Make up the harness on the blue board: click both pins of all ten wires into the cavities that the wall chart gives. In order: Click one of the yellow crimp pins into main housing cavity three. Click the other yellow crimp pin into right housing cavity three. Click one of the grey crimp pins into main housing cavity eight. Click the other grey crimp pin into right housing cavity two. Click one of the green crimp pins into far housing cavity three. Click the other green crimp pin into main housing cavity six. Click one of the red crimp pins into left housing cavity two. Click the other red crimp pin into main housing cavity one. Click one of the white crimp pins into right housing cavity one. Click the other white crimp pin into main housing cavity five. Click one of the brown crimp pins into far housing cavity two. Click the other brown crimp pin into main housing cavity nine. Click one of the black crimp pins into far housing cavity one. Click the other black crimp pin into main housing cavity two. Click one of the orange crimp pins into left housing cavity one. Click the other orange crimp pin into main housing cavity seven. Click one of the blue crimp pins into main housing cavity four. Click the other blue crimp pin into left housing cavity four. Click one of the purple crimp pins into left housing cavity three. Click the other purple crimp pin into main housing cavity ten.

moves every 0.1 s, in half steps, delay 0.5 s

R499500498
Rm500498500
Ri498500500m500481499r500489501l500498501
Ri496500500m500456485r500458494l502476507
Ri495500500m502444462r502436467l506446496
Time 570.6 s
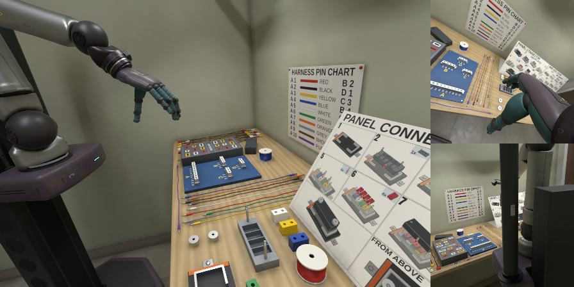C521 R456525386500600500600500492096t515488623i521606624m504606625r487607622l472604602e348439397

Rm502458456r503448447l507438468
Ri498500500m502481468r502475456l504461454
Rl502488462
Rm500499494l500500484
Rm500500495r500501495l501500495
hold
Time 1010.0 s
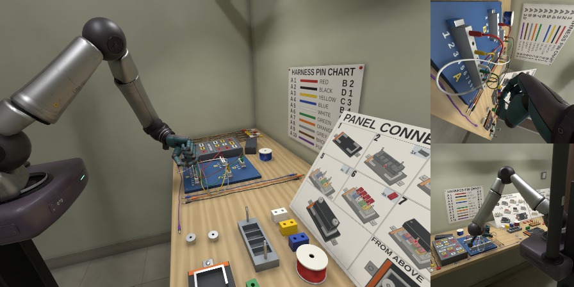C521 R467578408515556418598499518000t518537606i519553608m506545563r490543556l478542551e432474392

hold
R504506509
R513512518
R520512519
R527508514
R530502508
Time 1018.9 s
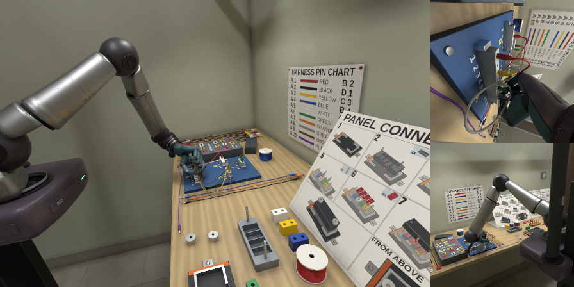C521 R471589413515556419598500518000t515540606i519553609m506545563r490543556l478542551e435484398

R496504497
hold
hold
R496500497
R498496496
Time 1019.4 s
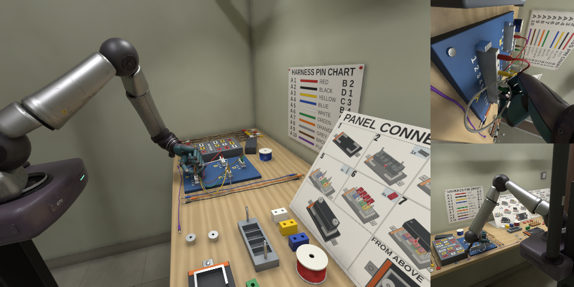C521 R471589413515556419598500518000t515540606i519553609m506545563r490543556l478542551e435484398

R497490495
R496480491e501488488
R494470487t505514491i503484488
R495462485t504510494i502488492m500501499r499501499l500501499
R495456485t504508495i502489493l500500499
R497454484
R498458486m500500501
R500464487
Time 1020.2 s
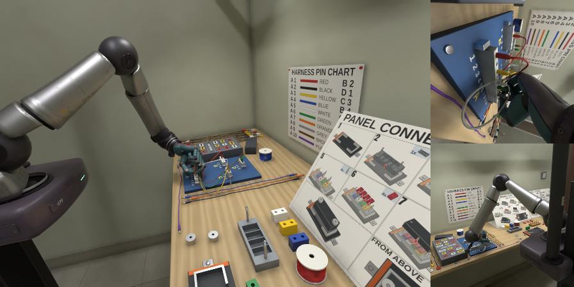C521 R470588412515556419598500518000t515540606i519553609m506545563r490543556l478542551e435483397

R500476491
hold
hold
hold
hold
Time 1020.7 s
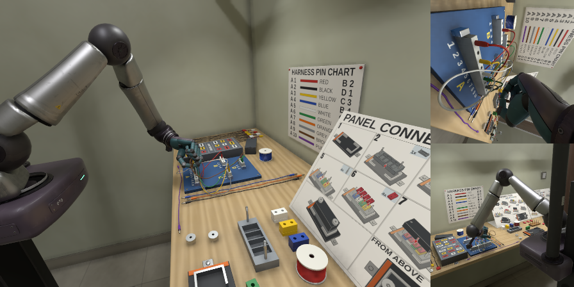C521 R470580410515556419598500518000t516540606i519553609m506546562r489543555l478542550e433476393

hold
R506474490509508496500
R514452482521516492500
R527446467530524488500e491452440
R536458459536526487500
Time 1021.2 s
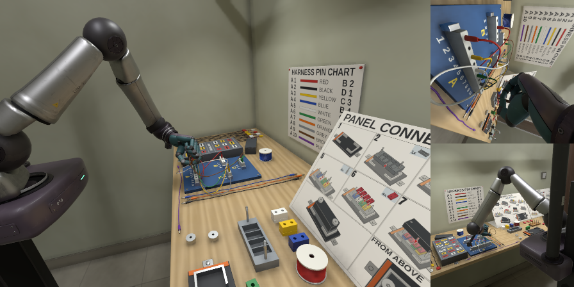C521 R470577409515556419598500518000t517540606i519553609m506546563r489543555l478542550e432474391

R544476453538530486500
R547484449537532485500
R549492450535532486500
R550496452534532484500
R554500455534534484500
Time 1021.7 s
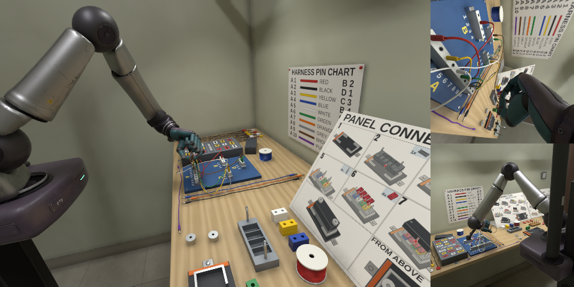C521 R473570406511564424599494509000t517539606i519553609m506546563r489543555l478542550e431469387

R555504456534534484500
R558506459533534485500e520506462
R560508463533536485500
R559512465533536485500
R560512467530538484500
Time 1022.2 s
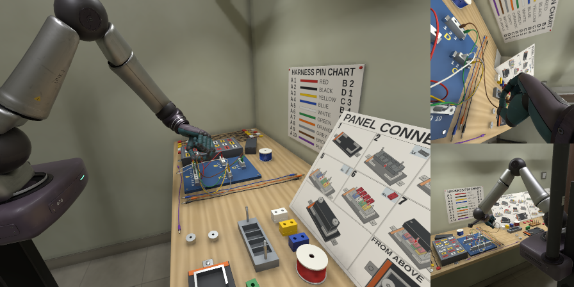C521 R482569398503580440598486487000t517539606i519553609m506546563r489543555l478542550e431463375

R559514470530538484500
R561514469528538484500
R561514469528538484500
R561516469525540484500
R560516472525540484500
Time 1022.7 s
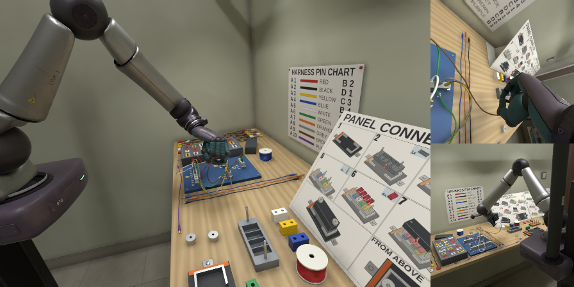C521 R495571390500593462588482456000t517539606i519553609m506546563r489543555l478542550e435464368

R558520473524542484500e533538485
R556524473523542483500e533542486
R555530476523542483500t502510495i503489492l501500501
R551538480521542483500
R544546486521542483500t501509496i502490493
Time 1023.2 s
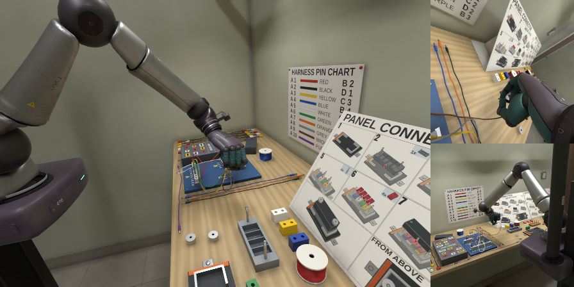C521 R508575385503598481570484430000t517539606i519553609m506546563r489543555l478542550e440469364

R536554492519544484500t502511494i503488491
R529560495518544482500t502512493i503486490
R523564498516544483500t502510494i502488491
R520568500513540485500t502512493i503486490
R513566500509528491500t502509495i502490493e527564511
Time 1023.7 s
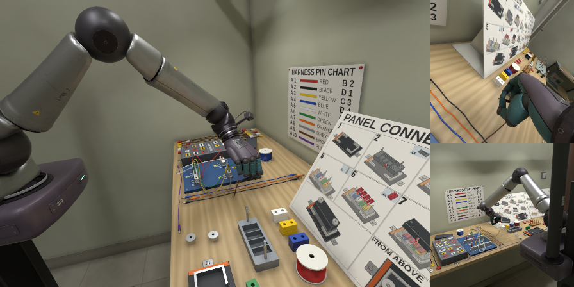C521 R520581381511599495543491410000t517539606i519553609m506546563r489543555l478542551e446477362

R509562500e523558507
R504542498
hold
R499504498501500497500
Rt502511494i503488492
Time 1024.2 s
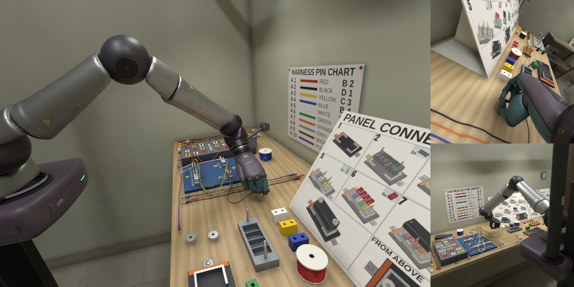C521 R526593381520598501516498401000t517540606i519553609m506546563r489544555l478542551e453489365

Rt502513493i503486491
Rt503514492i504485489
R497504499t501507496i502492495
Rt500499500i500499500
Rt500498500i499502500
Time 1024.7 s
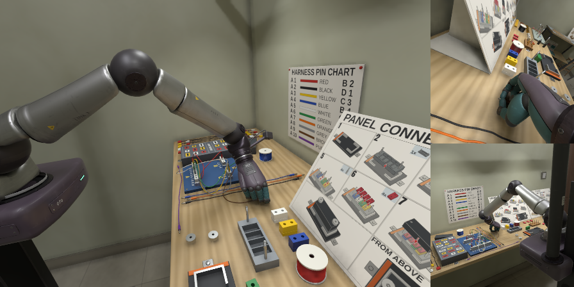C521 R527601381523597502509500400000t517539606i519553609m506546563r489544555l478542551e455496366

Rt499495500i498504500
Rt500491502i498511500m500499503r500499502l500499501
Ri498512500m500497504r501497504l501497503
Rt501493502i498511500m500499504r500499504l500499504
Rt501495501m500499507r500499507l501499503
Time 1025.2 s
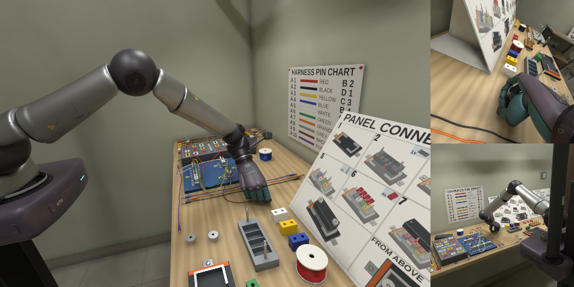C521 R527601381523597502509500400000t517539606i520552609m506546563r489544555l478542551e455496366

Rt501498500m500500508r500499507l501499506
Rt501505498i501494498m500500505r500499505l501499504
R498498501t501512495i502487495m500500499r500500499l500500501
R497492499t502518492i504482491l501500497
R499474498m500500497r500500497l501501497
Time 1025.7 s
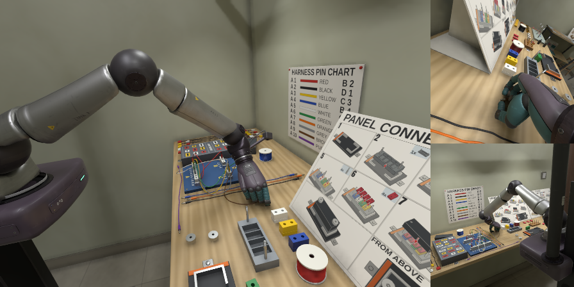C521 R527601381523597502509500400008t517532606i517565608m506544567r490542559l478540554e455496366

R499450498t501506498i500494498m500500497r500500497l501501498
R488444497t498491504i494508505m500500504r500499503l500500502
R466458494t498490504l500499503
R459478493t499491504r500500504
R468490493l500500502
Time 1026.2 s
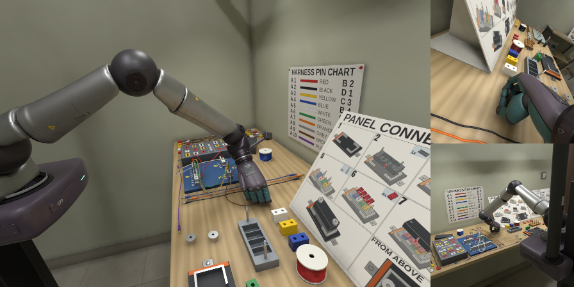C521 R527601381523597502510500400000t519541602i521554603m507543571r490541563l479539557e455496366

R485496496
Rl500500501
hold
hold
hold
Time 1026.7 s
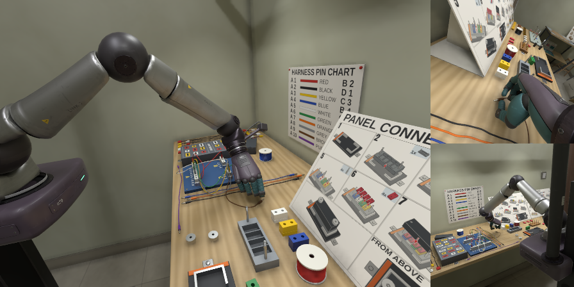C521 R523593381523597502510500400004t517533606i518561608m507543574r490540565l479539558e452488364

hold
hold
R498500501
hold
hold
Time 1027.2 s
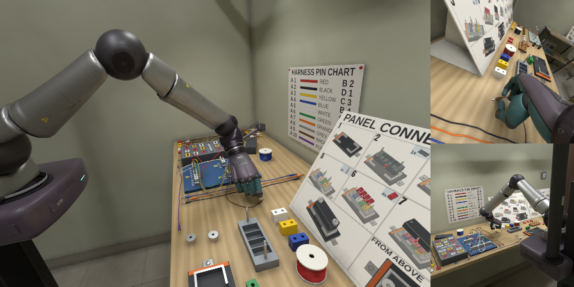C521 R522593380523597502510500400004t517533606i518561608m507543574r490540566l478539559e452487364

R499498498
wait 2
R497498488503488501500
R494498478504476503500e494480468
R493498477504464503500e489472459
R494498483504458503500
R498498490503454501500
R498498492503452501500
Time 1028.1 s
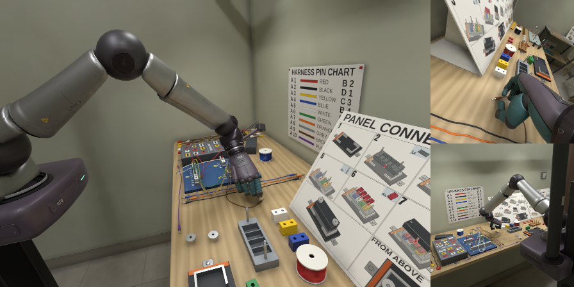C521 R522593381523597502510500400004t517533606i518561608m507543574r490540566l478539559e452487364

R498498492502452499500
R498498490499452498500
R495498485498456496500
R493498481496460495500
R491500482498474496500
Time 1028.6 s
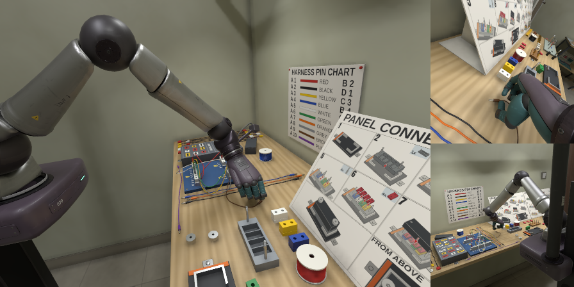C521 R521593378520598509533503405004t517533606i518561608m507543574r490540566l478539559e450482358

Re497494488
hold
hold
R499498498
hold
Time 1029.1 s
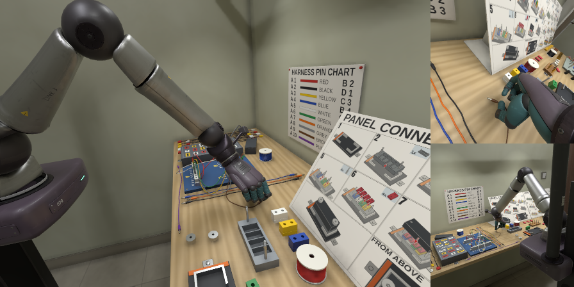C521 R521593375517598515563501423004t517533606i518561608m507543574r490540566l478539559e446476353

R504506503
R513522509
R515534513
R513538509
R504534505
R501526502
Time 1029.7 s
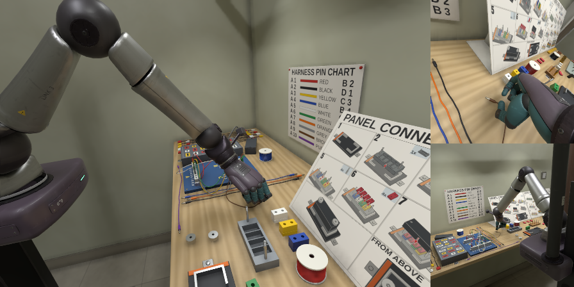C521 R520593375517597515566500425004t517533606i518561608m507543574r490540566l478539559e446475352

R497520499
R499514498
R499510498
hold
hold
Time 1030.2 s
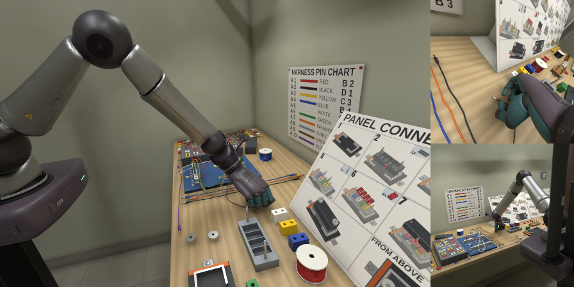C521 R523599377517597515566501425004t517533606i518561608m507543574r490540566l478539559e449480354

Rt500504501i500496501
hold
Ri500496501
Ri501495500
Rt500502500
Rt500497500i501496500
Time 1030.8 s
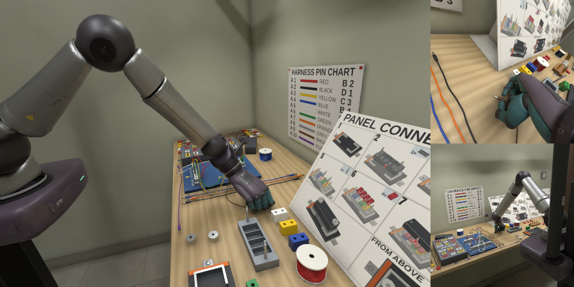C521 R523601377517597515566500425004t518533606i518561607m507543574r490540566l478539559e450482355

Rt500501499i500498499
Rm500500498r500500498l501501499
Rt500503499i500498499l501501498
Ri500498500m500500497r500500498
R496508500r500500498
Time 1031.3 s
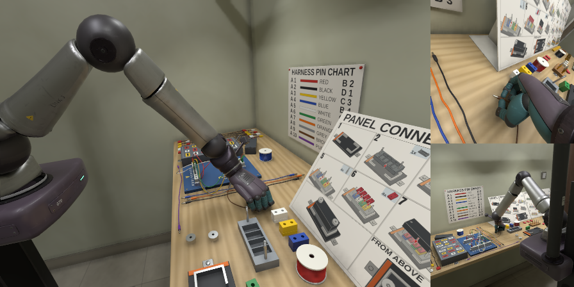C521 R523601376517597515566500425000t518537606i519555607m507543574r490540566l478539559e450482355

hold
R496504500
R496496500
R496488500t500504499i500497499m500500499l500500499
R496480500500500500500r500501499
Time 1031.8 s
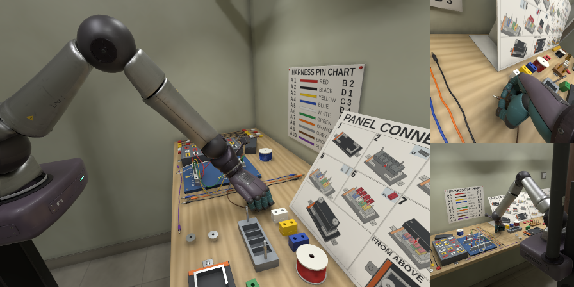C521 R523601376517597515566500425000t518536605i519554606m507543572r490540564l479540557e450482355

R497470499t500503499e491484491
R497464499t501504499i501496498m500500499e490482487
R499468498i501495498m500500498r500500498l500500499
Rt500505498m500500497r500500497l500501498
Rt500506497i501494497m500500497
Rt500507496i501493496m500500497r500501498l500501498
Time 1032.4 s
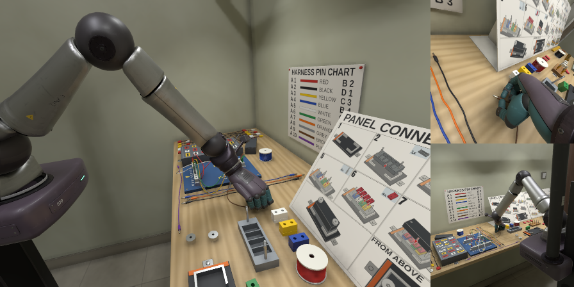C521 R523600377517597515566500425000t518537605i519554607m507543570r490541562l479540556e450481355

hold
Rt501508496i502492496m500501498r500501498l500501498
R497498499
Rm500501498r499501498l500501498
hold
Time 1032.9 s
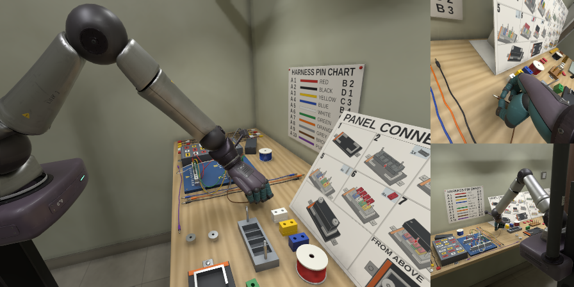C521 R523595377517597515566500425000t518537606i519554608m507543567r490541560l478541554e448478353

hold
R495470503488494499500
R491442504475490499500
R488422508464484499500
R486418507458482500500
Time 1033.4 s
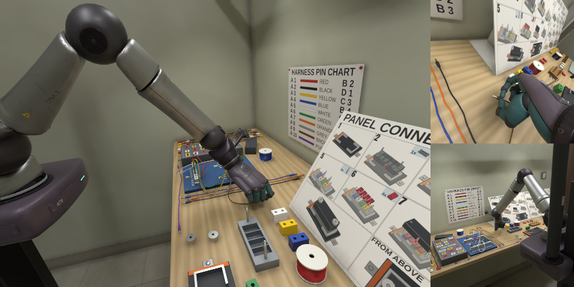C521 R523595377517597515566500425000t518537606i521553608m507545564r490543557l478542552e448478353

R484420508456480501500t501510495i500491494m500500499r500500499
R484420508454480502500t501509496
R477422513453480504500e472470529
R469426519454480506500t502510494i495492494
R454440529455480508500
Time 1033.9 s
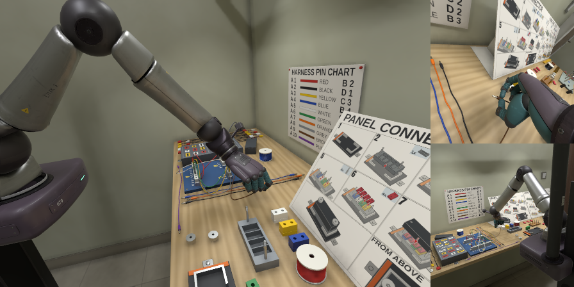C521 R522588377517598505569492429000t518537606i521553608m507545564r489543557l478542551e445474356

R439454535454480511500t503509494i496493495
R428470543455480512500t504510494
R422482546456480514500t504512493i498490493
R417490548457480516500t504514492i499489492
R413494550458480518500t504513493i499489493
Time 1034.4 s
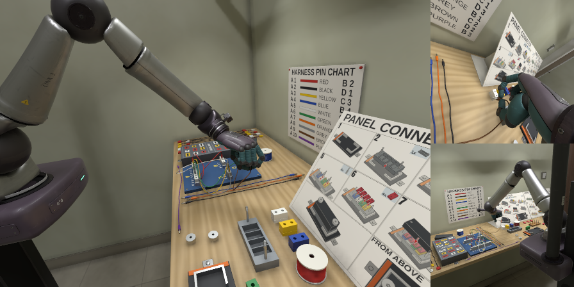C521 R517570379516595473580471447000t517537607i524552607m507545563r490543556l478542551e438467363

R410494554458478520500t504510494i500492495r500501499l500500499
R409494554461478521500t503509495i501493496e483502543
R407492555463476524500e483502539
R404494554464476526500l501500500e482502537
R403498557467476529500
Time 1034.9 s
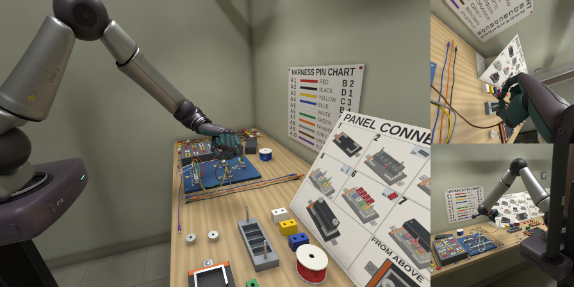C521 R502565387514584447589466470000t518537607i520553608m507545563r490543556l478542551e433464372

R403506557470474530500
R413532550473472531500
R428560541474472530500
R450584526481476525500
R472590516488484517500e530558541
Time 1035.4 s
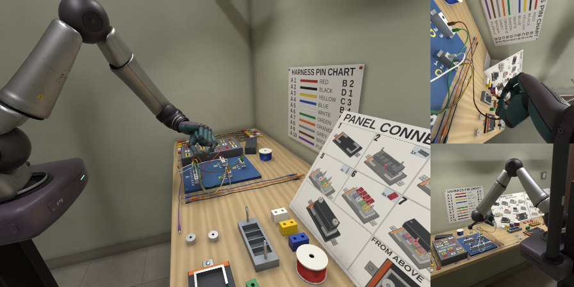C521 R483563398513568428597476495000t519537607i519553608m507545563r490543555l478542550e429464381

R485576505
R492554502500496504500
R494530501
R497512499
hold
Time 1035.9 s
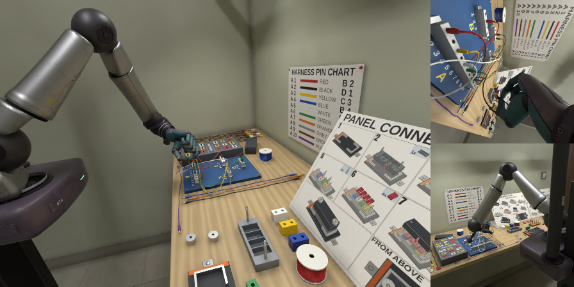C521 R468571407514557419599496514000t519537607i519553608m507545563r490543555l478542550e428468391

hold
hold
R503504507
R510510517
R519510517
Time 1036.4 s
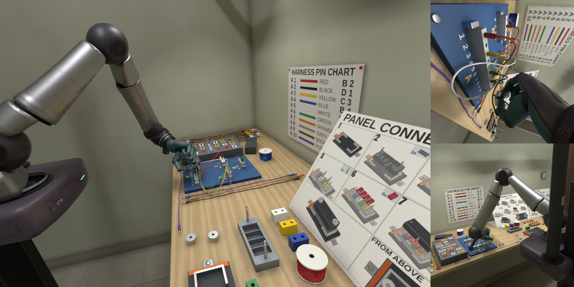C521 R466582408515556419598500518000t519537607i519553608m507545563r490543555l478542550e431476395

R526506512
R529502506
R529500502
R518500491
R506502484
R497506484
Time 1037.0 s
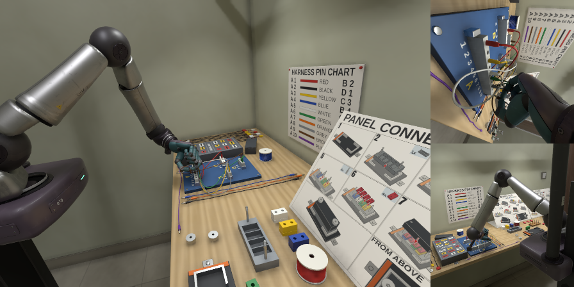C521 R469583410515556419598500518000t519537607i519553608m507545563r490543555l478542550e432477396

R496510491
R495508498
R494506505
R493504508t502511494
R491506509t502513492i502491494
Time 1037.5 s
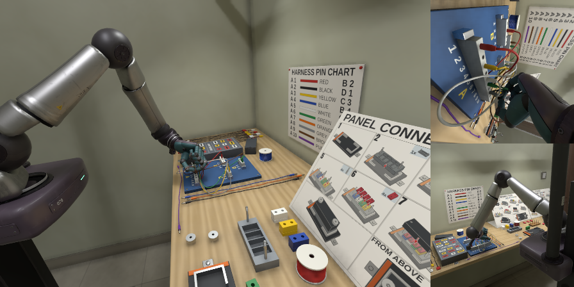C521 R473584409515556419598500518000t519537607i519553608m507545563r490543555l478542550e433479396

Rt502514491i502489493
Rt503516490i503487492
Rt503517489i503486491
Rt504519487i504484489
hold
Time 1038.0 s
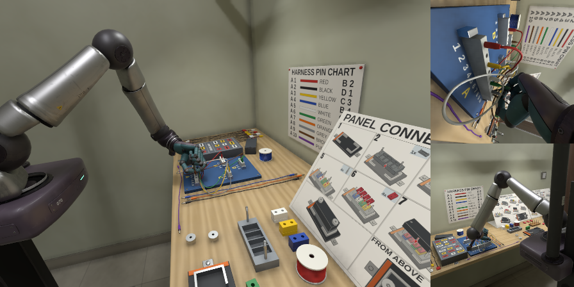C521 R472585409515556419598500518000t519537607i519554608m507545563r490543555l478542550e433479397

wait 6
R496502500
R496498500
hold
R495500498
Rt502515490i502488493e505506497
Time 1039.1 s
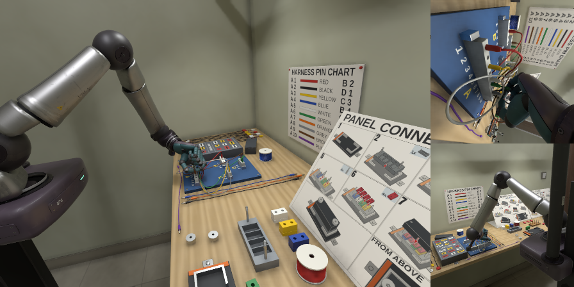C521 R472585410515556419598500518000t518537607i519554608m507545563r490543555l478542550e433480397

R496502497t502511493i502493496m500501499
Rt502510494i501494497
R496504500t500511494i501489494
Rt500512493i501487492
R496500502t501514492i502485491m500500501
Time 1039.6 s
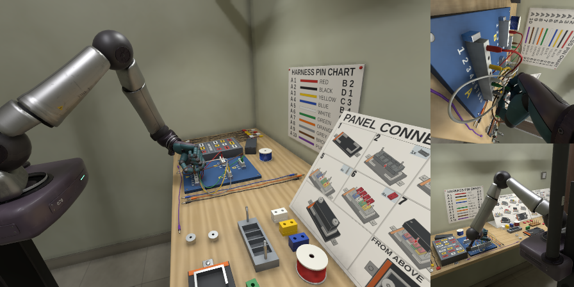C521 R471585411515556419598500518000t519537607i519553608m507545563r490543555l478542550e433479397

R496500500t502516490i504484489
Rt502518488i504482487
Rt503518488i504481486
hold
hold
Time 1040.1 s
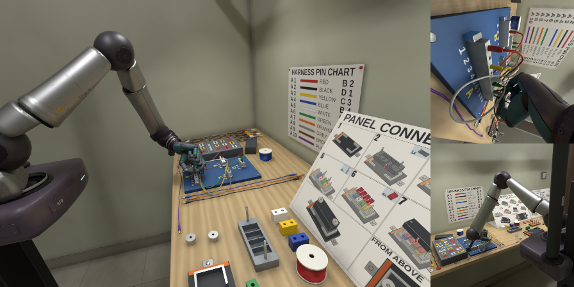C521 R471586410515556419598500518000t518538606i519554609m507546562r490543555l478542550e434480397

R497500504
R496500506
R495502509
R495502509
R495502509
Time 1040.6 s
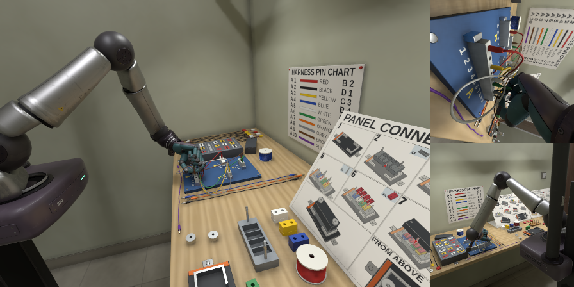C521 R471586411515556419598500518000t517538606i519554609m507546563r490543555l478542550e433480397

R494502507
R494502505
R493504503
R494504501
R496504500
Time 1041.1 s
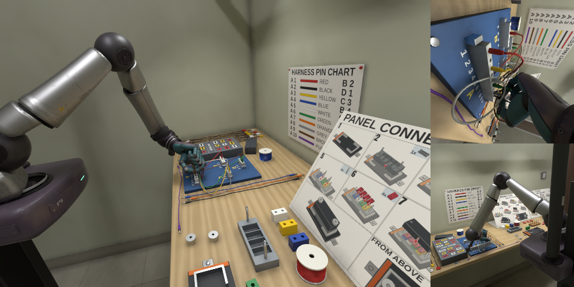C521 R471586411515556418598500518000t517539606i519554610m507546563r490543555l478542550e433481398

R497504499
R497504499
R496504502
R494504501
hold
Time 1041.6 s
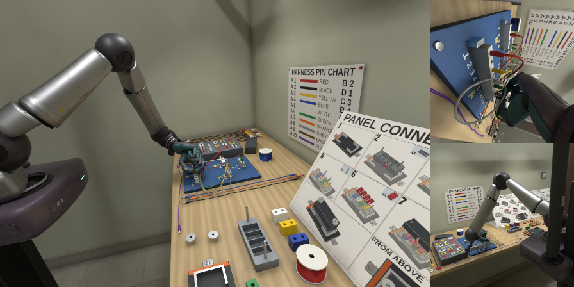C521 R471586412515556419598500518000t517539606i518555610m507546563r490543555l478542550e433481398

R493506499
hold
R495506498
hold
hold
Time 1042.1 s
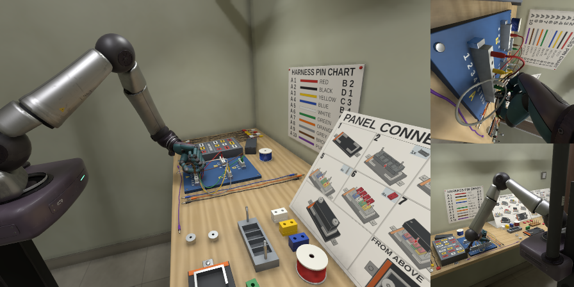C521 R471586412515556419598499518000t517539606i518555610m507546563r490543555l478542550e433481398

R496502500496500500500
R496500500491500500500
R496500500486500498500
R496500500481500498500
R496500500479500497500
R495500498481500498500
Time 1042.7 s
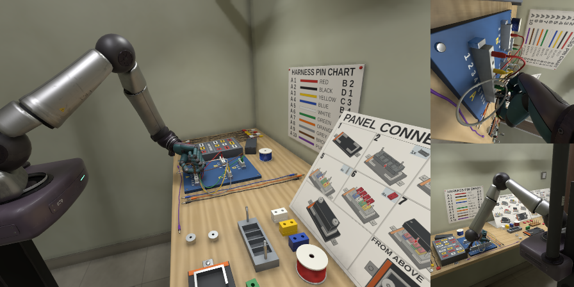C521 R471587412515556419598499518000t517539606i518555610m507546563r490543555l478542550e433482399

R495502498
R495502498493500499500
R494502496
hold
R495504494
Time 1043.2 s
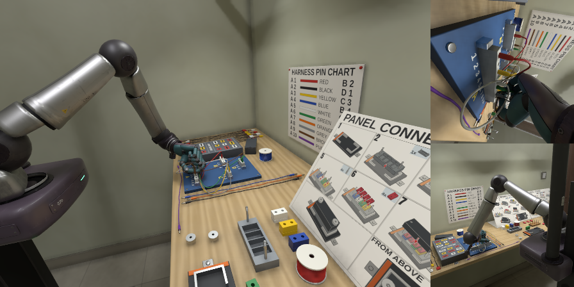C521 R471587412516548414598500518000t517539606i518555610m507546563r490543555l478542550e433485402

R497504493
R497506495
R496506497
hold
R495504498
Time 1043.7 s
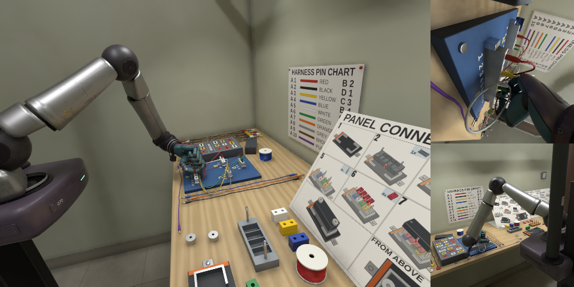C521 R471586413517542411598499518000t517539606i518555610m507546563r490543555l478542550e432487405

R494504496
hold
hold
hold
R496502500
